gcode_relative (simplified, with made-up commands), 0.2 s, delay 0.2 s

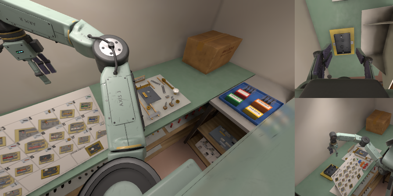R 775 144 267, 1 0 -100, -100 10 -1, 70. Base. Head -30 48. Camera 224 -39 544, 58 -34 -74, -50 -87 0

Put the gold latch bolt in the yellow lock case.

G91 G1 X0.7 Y-35.7 Z-8.3 A0.1 B-0.2 C-4.1 S70.4
